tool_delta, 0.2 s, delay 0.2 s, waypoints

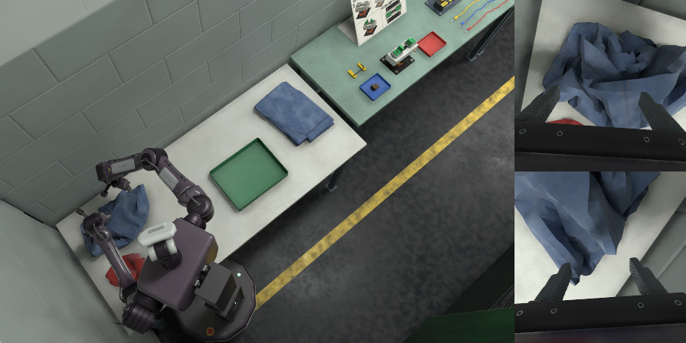R -665 2072 709, 0 100 0, -94 0 33, 80. L -736 2022 503, -21 96 17, 64 1 76, 110. Base. Camera 2206, 1 93 36, 100 -1 0

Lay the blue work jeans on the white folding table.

R507513517500500474500 L500500500500500498500 B500500500
